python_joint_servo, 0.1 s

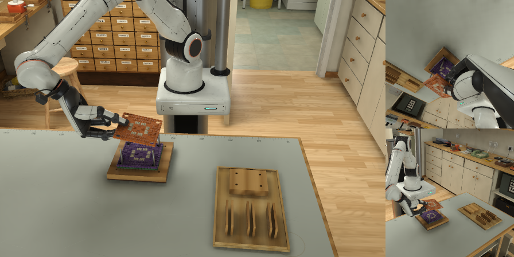R joints 42 34 86 -10 114 3, 517 -178 141, -3 98 -18, -5 -18 -98, 1, tips 22 55 176, 34 78 178, 9 77 178, -15 61 80, -31 59 73. Torso joints 455. Base. Camera 1461 36 772, -83 0 -56, 0 100 1
arm.servo_j([0.734, 0.596, 1.498, -0.176, 1.997, 0.055])
arm.gripper.move(0.001)
arm.move_thumb(0.022, 0.055, 0.176)
arm.move_index(0.034, 0.078, 0.178)
arm.move_middle(0.009, 0.077, 0.178)
arm.move_ring(-0.015, 0.061, 0.080)
arm.move_little(-0.031, 0.059, 0.073)
torso.move(0.455)
base.move(0.000, 0.000, 0.000)

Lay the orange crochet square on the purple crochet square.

arm.servo_j([0.734, 0.624, 1.505, -0.156, 1.948, 0.061])
arm.gripper.move(0.000)
arm.move_thumb(0.024, 0.073, 0.170)
arm.move_index(0.032, 0.069, 0.175)
arm.move_middle(0.008, 0.067, 0.173)
arm.move_ring(-0.015, 0.061, 0.079)
